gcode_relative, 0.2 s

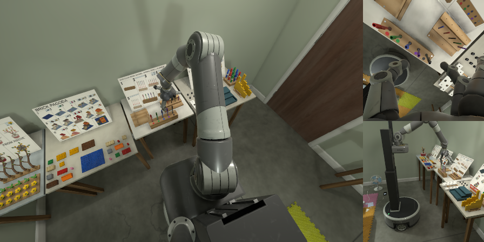R 670 -2 985, 11 -1 -99, 66 -74 8, 83, tips 0 -51 179, 30 125 157, 0 55 181, -30 125 157. Base. Head -20 58. Camera 5 133 1810, 50 -18 -85, -34 -94 0

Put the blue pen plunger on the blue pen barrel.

G91 G1 X0.0 Y0.0 Z0.0 A0.0 B0.0 C0.0 S152.3
M100 (thumb) 0.0 -9.3 -1.9
M100 (middle) 0.0 8.2 -1.7
